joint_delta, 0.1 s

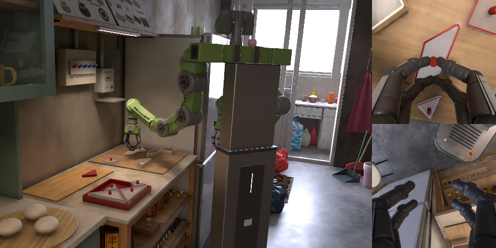R joints -12 -51 71 97 70 -159 -36, 326 -146 109, 0 0 -100, -46 89 0, 60, tips 18 -38 147, 18 37 147, -18 37 147, -18 -38 147. L joints 19 5 43 62 125 141 -15, 519 350 71, 0 0 -100, 51 86 0, 6, tips 18 9 145, 18 -12 145, -18 -5 145, -18 4 145. Torso joints 700. Base. Camera -1296 929 616, 87 -45 -20, -45 -89 5

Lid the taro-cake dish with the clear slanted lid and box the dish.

R500500500500500500500501t500500500i500500500m500500500r500500500 L443504503503482523542494t500471482i500540472m500540468r500459468 B500500500
